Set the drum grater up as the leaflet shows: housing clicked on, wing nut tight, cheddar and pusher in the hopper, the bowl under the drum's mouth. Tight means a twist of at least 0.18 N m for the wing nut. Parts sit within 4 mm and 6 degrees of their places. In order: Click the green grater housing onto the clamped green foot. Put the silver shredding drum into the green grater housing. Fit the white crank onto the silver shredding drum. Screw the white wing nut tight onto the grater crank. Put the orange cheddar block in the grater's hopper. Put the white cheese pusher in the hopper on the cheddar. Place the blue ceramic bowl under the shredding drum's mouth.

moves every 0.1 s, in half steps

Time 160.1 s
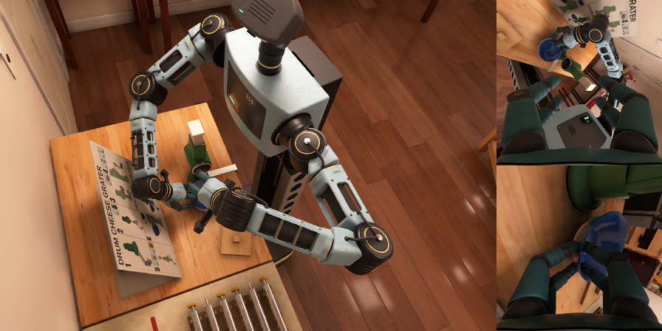C559 R479815406556579524574439528000t519493630i519508631m481508630r481493630e444743464 L492725368470576558422446530052t518534631i519465631m481466631r481534631e584707328

Rt500498500i500502500m500502500r500498500
Rt500496500i500504500m500504500r500496500
R496494503t500489501i500511499m500510500r500489500
R490486500t500481500i500519498m500517499r500481500
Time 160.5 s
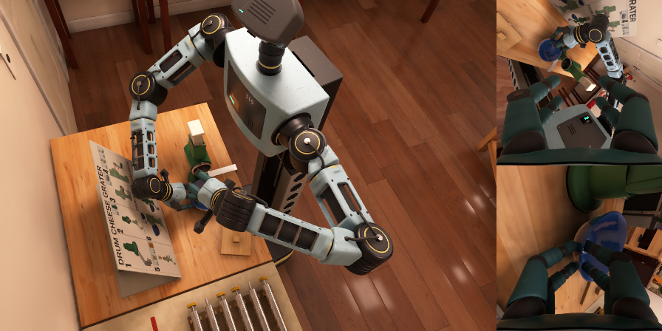C559 R479815407557579524574438528008t519488630i519513631m481513631r481488630e444743464 L492725368470576558422446530052t518534631i519465631m481466631r481534631e584707328

R480466491t500486501i500515499m500514500r500485501
R472446483i500509500m500508500
R471420467i500502500r500497500
R478396447r500499500
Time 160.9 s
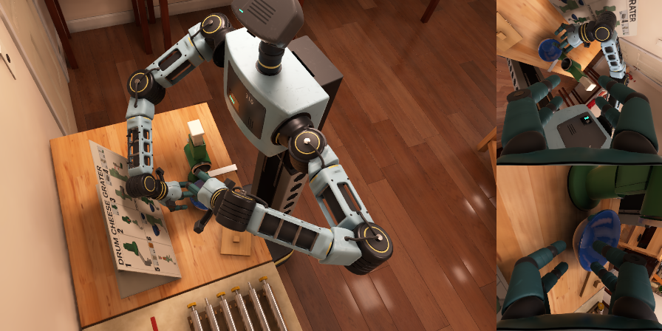C559 R476808404557579524574439528036t519474631i519527631m481526631r481474631e442740463 L492725369470576558422446531052t518534631i519465631m481466631r481534631e584707328

R487378429e508444442
R499370417e517434430
R505378420
R510400433
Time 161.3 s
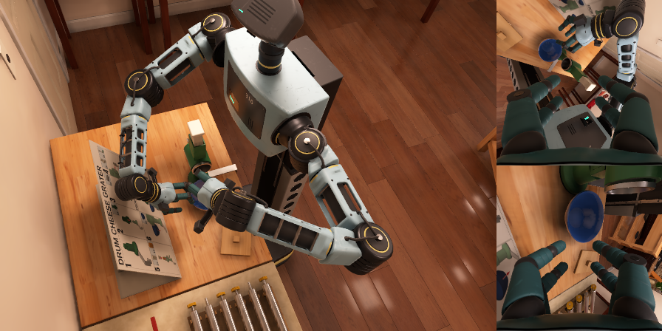C559 R474790392556579524574439528036t519474631i519526631m481526631r481474631e444732454 L492725368470576558422446531052t518534631i519465631m481466631r481534631e584707328

R510430455
R506460477
hold
hold
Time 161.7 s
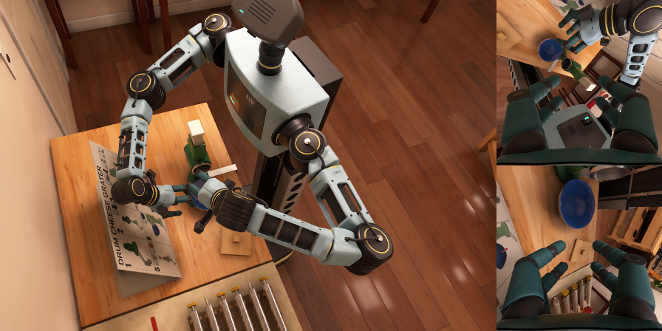C559 R475781386557579524574438528036t519474631i519526631m481526631r481474631e446727449 L492725368470576558422446531052t518534631i519465631m481466631r481534631e583707328

hold
hold
hold
hold
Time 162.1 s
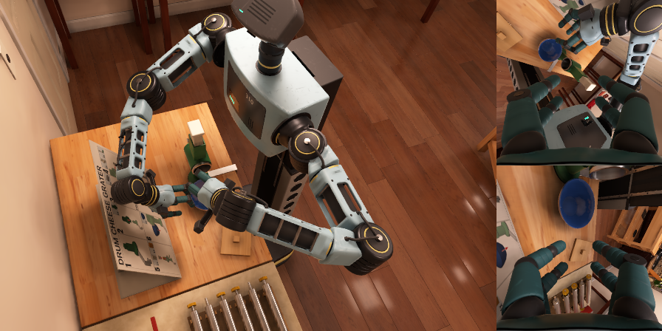C559 R475781386557579524574438528036t519474631i519526631m481526631r481474631e446727448 L492725368470576558422446530052t518534631i519465631m481466631r481534631e584707328

hold
hold
hold
hold
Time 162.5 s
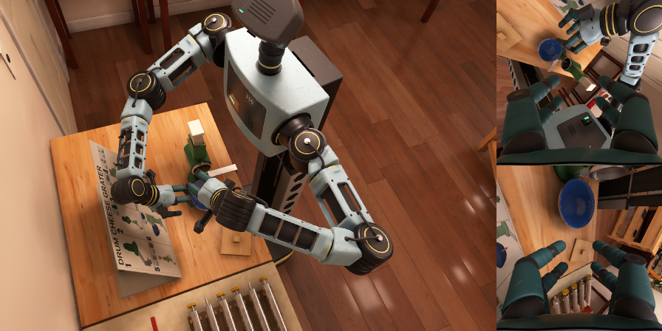C559 R475781386557579524574438528036t519474631i519526631m481526631r481474631e446727448 L492725369470576558422446530052t518534631i519465631m481466631r481534631e584707328

done
